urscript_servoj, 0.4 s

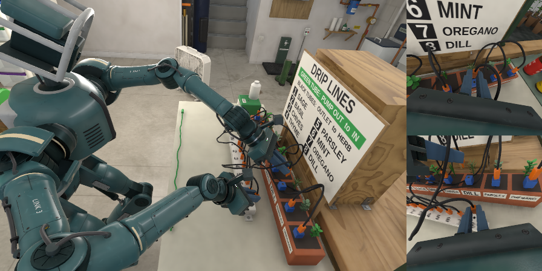R joints 108 52 -116 104 -127 31 56, 613 -191 889, 76 32 -57, 38 -92 0, 11. L joints 107 -11 -118 44 -90 34 44, 705 -136 955, 74 -36 -57, -43 -90 0, 11. Torso joints 249. Base. Camera 429 -582 1435, 4 77 -64, 100 -1 6
servoj([1.8795, 0.9113, -2.0260, 1.8216, -2.2162, 0.5456, 0.9700]) # right
rq_move(230) # right
servoj([1.8706, -0.1981, -2.0640, 0.7661, -1.5780, 0.5879, 0.7609]) # left
rq_move(230) # left
set_torso([0.249])
set_base([0.000, 0.000, 0.0000])

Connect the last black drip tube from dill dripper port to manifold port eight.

servoj([1.7766, 0.9013, -1.9900, 1.8299, -2.3668, 0.5523, 1.0724]) # right
rq_move(255) # right
servoj([1.8449, -0.2264, -2.1172, 0.7788, -1.6299, 0.5626, 0.8580]) # left
rq_move(255) # left
set_torso([0.255])
